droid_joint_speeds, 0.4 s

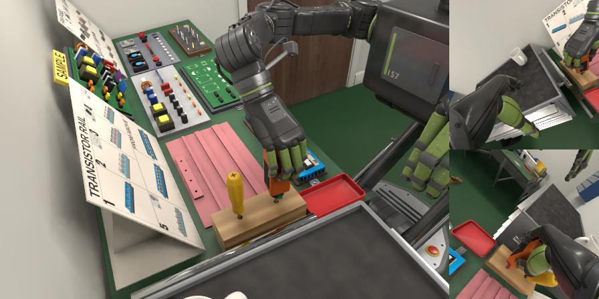R joints 103 4 -83 50 122 -78 -48, 540 72 981, 1 -1 -100, -8 100 -1, 28, tips 18 26 123, 23 64 124, 3 75 126, -13 71 121, -28 66 109. L joints 102 50 -46 98 76 -115 38, 458 289 1124, 0 0 -100, -100 0 0, 96, tips 15 12 123, 21 -106 124, 4 -106 125, -13 -107 122, -28 -104 102. Torso joints 274. Base. Camera 814 425 1431, -30 -67 -68, -87 49 -10

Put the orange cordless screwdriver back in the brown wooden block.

[0.00, 0.00, 0.00, 0.00, 0.00, 0.00, 0.00, 0.52, -0.001, -0.078, 0.016, 0.004, 0.054, 0.008, -0.003, 0.051, 0.005, -0.001, 0.033, 0.001, -0.002, 0.035, 0.000, 0.00, 0.00, 0.00, 0.00, 0.00, 0.00, 0.00, 0.00, 0.000, 0.000, 0.000, 0.000, 0.000, 0.000, 0.000, 0.000, 0.000, 0.000, 0.000, 0.000, 0.000, 0.000, 0.000, 0.000, 0.000, 0.000, 0.000]
